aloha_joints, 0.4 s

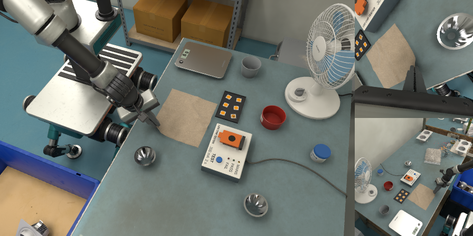R joints -28 55 37 105 -22 25 26, 213 472 27, -25 25 -94, 66 -66 -35, 3. Torso joints 187. Camera 702 757 890, -52 -21 -83, -37 93 -1
[-0.496, 0.959, 0.649, 1.836, -0.378, 0.445, 0.448, 0.02, 0.187]

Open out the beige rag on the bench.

[-0.451, 0.995, 0.667, 1.837, -0.379, 0.429, 0.408, 0.04, 0.187]
